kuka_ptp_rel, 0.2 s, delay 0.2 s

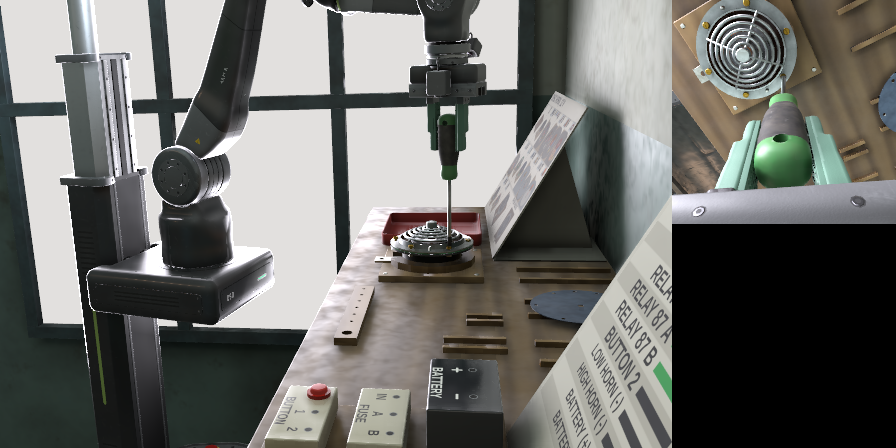R joints 4 33 62 0 84 -85, 605 -98 224, 1 1 -100, 99 -15 1, 31. Torso joints 424. Base. Camera 893 -1253 378, -38 90 -23, 93 38 -4

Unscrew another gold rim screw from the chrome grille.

PTP_REL {A1 -0.07, A2 0.25, A3 -0.38, A4 -0.08, A5 0.32, A6 -23.73}
GRIP(21.4)
